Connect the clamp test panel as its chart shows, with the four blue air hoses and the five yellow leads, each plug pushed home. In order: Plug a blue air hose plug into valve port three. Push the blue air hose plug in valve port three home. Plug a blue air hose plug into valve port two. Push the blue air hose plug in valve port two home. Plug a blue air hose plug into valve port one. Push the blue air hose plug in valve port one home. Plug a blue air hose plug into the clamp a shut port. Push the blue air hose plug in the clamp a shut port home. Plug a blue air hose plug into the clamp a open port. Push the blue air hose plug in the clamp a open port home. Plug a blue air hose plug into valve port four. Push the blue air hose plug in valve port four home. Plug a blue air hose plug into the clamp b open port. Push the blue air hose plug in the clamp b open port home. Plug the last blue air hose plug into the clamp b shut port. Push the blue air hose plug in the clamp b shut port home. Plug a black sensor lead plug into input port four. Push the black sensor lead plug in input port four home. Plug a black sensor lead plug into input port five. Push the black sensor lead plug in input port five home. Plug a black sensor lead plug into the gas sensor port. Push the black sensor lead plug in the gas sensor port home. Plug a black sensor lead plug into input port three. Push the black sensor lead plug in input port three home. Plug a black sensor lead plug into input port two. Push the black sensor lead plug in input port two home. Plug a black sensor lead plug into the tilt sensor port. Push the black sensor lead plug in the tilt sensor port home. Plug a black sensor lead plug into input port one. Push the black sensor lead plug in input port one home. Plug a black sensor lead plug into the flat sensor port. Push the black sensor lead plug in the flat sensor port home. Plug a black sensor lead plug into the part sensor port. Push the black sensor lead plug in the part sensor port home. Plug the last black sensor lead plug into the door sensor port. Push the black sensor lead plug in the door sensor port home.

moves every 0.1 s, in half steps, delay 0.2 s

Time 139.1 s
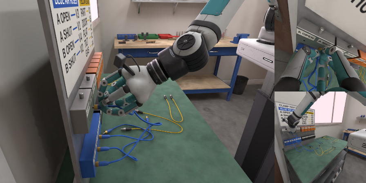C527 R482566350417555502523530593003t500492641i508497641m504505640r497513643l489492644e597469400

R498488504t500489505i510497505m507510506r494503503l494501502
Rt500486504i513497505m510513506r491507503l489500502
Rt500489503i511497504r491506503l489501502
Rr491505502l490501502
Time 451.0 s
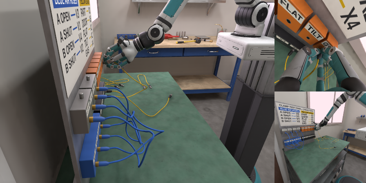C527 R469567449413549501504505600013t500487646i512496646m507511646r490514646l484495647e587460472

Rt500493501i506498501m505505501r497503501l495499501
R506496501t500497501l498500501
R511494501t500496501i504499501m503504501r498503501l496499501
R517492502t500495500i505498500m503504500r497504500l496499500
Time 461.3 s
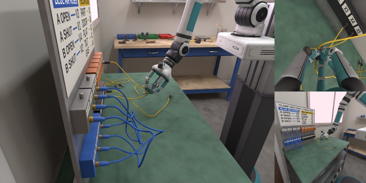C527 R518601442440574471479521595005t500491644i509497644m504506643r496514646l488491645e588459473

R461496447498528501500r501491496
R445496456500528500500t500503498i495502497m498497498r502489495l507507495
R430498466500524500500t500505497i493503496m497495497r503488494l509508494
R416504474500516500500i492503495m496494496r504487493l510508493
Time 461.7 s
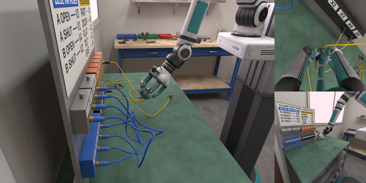C527 R511600429435574484500521598007t500489645i510496645m505507644r495515647l487491646e590462462

R410506482500508500500t500506497i491503495m496494495r505486492l511508493
R412506488t500506497i490504494m495493495r505485492l512509493
R424504494t500507496i489504493m495492494r506484491l513509492
R442502500t500508496i488504493m494491494r506483490l514510491
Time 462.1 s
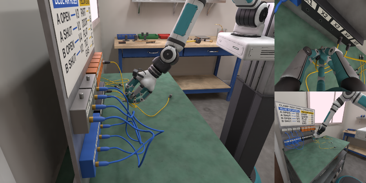C527 R493602422434575493513521597006t500490644i510497644m504507643r495515646l488491646e585471458

R461500502t500508495i487504492m494491493r507482489l515510490
R482500504t500506496i489504494m495493495r506484491l513509492
R495500504t500502498i495502497m499497498r502489495l507507495
Rt500501499i496501498m500498499r501491496l506507496
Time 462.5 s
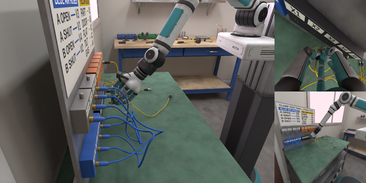C527 R479603421434575493513521597005t500491644i509497644m504506643r495514646l488492646e580479458

Rr501490496
Rt500503499i494502497m498497498r502489495l508507495
Rt500504498i493503496m497496497r503488494l509508494
Rt500505497i492503495m497495496r504487493l510508493
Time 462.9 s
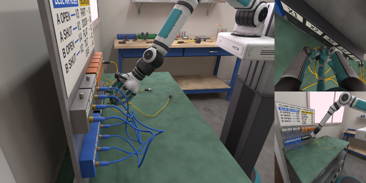C527 R478603421434574493513521597007t500490645i510496645m504507644r495515647l488491646e579480458

Rt500506497i491503494m496494496r505486492l511509493
Rt500506496i490504493m496493495r505485491l512509492
Rt500507496i489504493m495492495r506484491l513509492
Rt500508496i488504493m495492494r507483490l514510491
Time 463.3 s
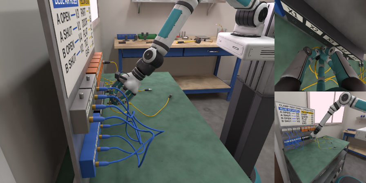C527 R478603421434574493513521597006t500491644i510497644m504506643r495515646l488492646e579480458

Rt500507497m495492495r506484491l513509492
R504496505t500507496m495492494r507483490l514510491
Rt500508495i486504492m494490493r507482489l516510490
Rt500509494i485505490m493489492r508481488l517511488
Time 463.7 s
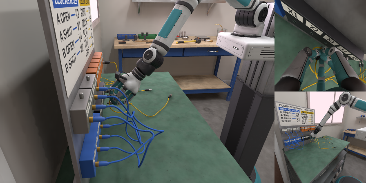C527 R478603421434574493513521597004t500491645i510497644m504506643r495514646l488492646e579480458

R502498503i485505491l516510489
Rt500508495i487504491m494491493r507482489l515510490
Rt500507496i487504492m495491494r507483490l514510491
Ri488504493m495492494r506484491
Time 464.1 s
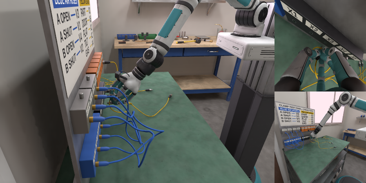C527 R478603422433574493513521597004t500492644i510497645m503506643r495514646l489492646e579480458

Rt500506496l513509491
R505498503t500506496i489503493m496493495l513509492
R518496506499504496500t500506497i490503494r505485492l512509493
R532494508500506490500m496494496
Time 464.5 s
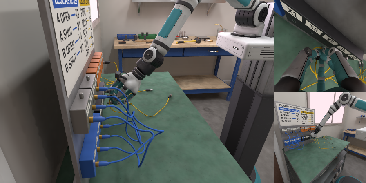C527 R478603422434574493513521597004t500492645i510497645m503506643r495514647l488492646e579480458

R544492511500508487500t500506497l512509492
R550492515502510486500t500497502i502499502m504504503r499496500l501504500
R556494517502510483500r499495500l501505500
R560494514500510484500r499494499
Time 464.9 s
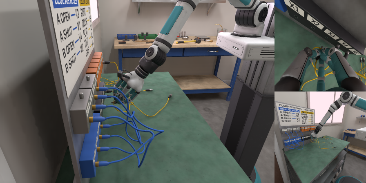C527 R484603423438578495518520596005t500491645i510497645m503506643r495515647l488492647e581476458

R561496513500510487500r499492498l503507498
R563498512500508487500r499491497l504508498
R558498513499508488500r499490497l504509497
R553498512500506490500r499489496l505510496
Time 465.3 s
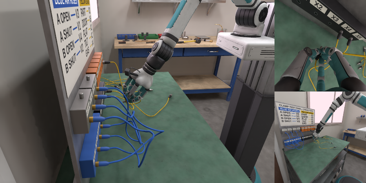C527 R497602426447584500527517595010t500488647i513496647m507509646r494515649l486492648e585470459

R544498511501506492500r499488496l506510496
R536498510501504494500r499487495l506511495
R523500507500502497500r499486495
R511498504499502498500r499485494l507512495
